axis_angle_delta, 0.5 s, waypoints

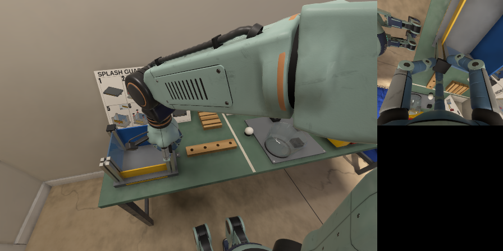R 323 209 169, 4 -2 -100, 100 -7 4, 25, tips 0 -16 144, 21 11 145, -19 9 145. Base. Head -12 48. Camera 60 193 574, 66 -14 -74, -21 -98 0

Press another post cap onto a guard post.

position: 0.0 0.0 0.2; rotation: -0.52 0.84 0.16 0.5; gripper: 1.1; thumb: 0.0 0.5 -0.2; index: -1.4 -0.7 -0.5; middle: 1.4 -0.6 -0.6
base: 0.0 0.0 0.0
head: 0.2 0.0
